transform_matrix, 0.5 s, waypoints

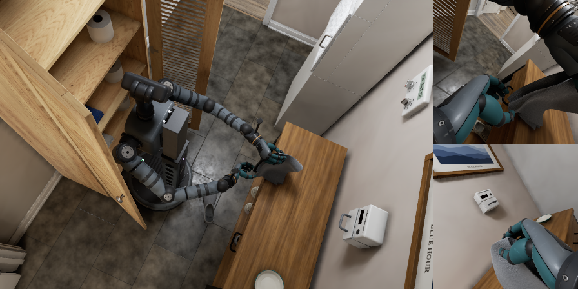R -604 -137 1009, -97 -17 -17, -22 91 34, 8, tips 14 35 124, 22 58 125, 4 58 126, -12 56 122, -28 53 109. L -514 -66 843, -86 -38 -33, -49 80 34, 41, tips 15 -19 124, 21 -75 125, 4 -75 125, -13 -75 122, -28 -77 109. Camera -346 549 2402, 4 -39 -92, -91 -39 13
right matrix: -0.098 -0.222 -0.970 -0.604 -0.369 0.913 -0.172 -0.137 0.924 0.341 -0.171 1.009; gripper: 0.008; thumb: 0.014 0.035 0.124; index: 0.022 0.058 0.125; middle: 0.004 0.058 0.126; ring: -0.012 0.056 0.122; little: -0.028 0.053 0.109
left matrix: -0.130 -0.485 -0.865 -0.514 -0.456 0.804 -0.382 -0.066 0.880 0.345 -0.326 0.843; gripper: 0.041; thumb: 0.015 -0.019 0.124; index: 0.021 -0.075 0.125; middle: 0.004 -0.075 0.125; ring: -0.013 -0.075 0.122; little: -0.028 -0.077 0.109

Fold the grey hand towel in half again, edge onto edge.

right matrix: -0.098 -0.222 -0.970 -0.604 -0.369 0.913 -0.172 -0.137 0.924 0.342 -0.171 1.009; gripper: 0.000; thumb: 0.016 0.053 0.118; index: 0.021 0.049 0.123; middle: 0.005 0.051 0.123; ring: -0.012 0.054 0.121; little: -0.027 0.053 0.109
left matrix: -0.123 -0.500 -0.857 -0.531 -0.451 0.798 -0.400 -0.063 0.884 0.337 -0.324 0.844; gripper: 0.030; thumb: 0.015 -0.025 0.124; index: 0.021 -0.070 0.125; middle: 0.004 -0.070 0.125; ring: -0.013 -0.068 0.122; little: -0.028 -0.070 0.109
